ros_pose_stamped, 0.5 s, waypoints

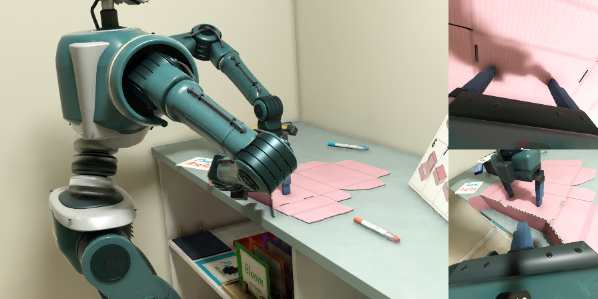R 311 -84 856, 61 63 -48, 71 -70 0, 0. L 421 16 815, 1 0 -100, 7 -100 0, 110. Base. Camera -323 -1408 1338, 38 89 -25, 91 -41 -8
right_pose: {position: {x: 0.3111, y: -0.0838, z: 0.8561}, orientation: {x: -0.793, y: -0.334, z: -0.470, w: 0.197}}
right_gripper: {position: 0.0000}
left_pose: {position: {x: 0.4214, y: 0.0157, z: 0.8148}, orientation: {x: -0.999, y: -0.037, z: -0.003, w: 0.000}}
left_gripper: {position: 0.1099}
base: {forward: 0.0000, left: 0.0000, turn_left: 0.000}

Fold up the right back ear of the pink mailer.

right_pose: {position: {x: 0.3400, y: -0.1086, z: 0.8879}, orientation: {x: -0.780, y: -0.343, z: -0.478, w: 0.212}}
right_gripper: {position: 0.0005}
left_pose: {position: {x: 0.4199, y: 0.0162, z: 0.8049}, orientation: {x: -0.999, y: -0.034, z: 0.000, w: 0.000}}
left_gripper: {position: 0.1100}
base: {forward: -0.0002, left: -0.0001, turn_left: 0.000}
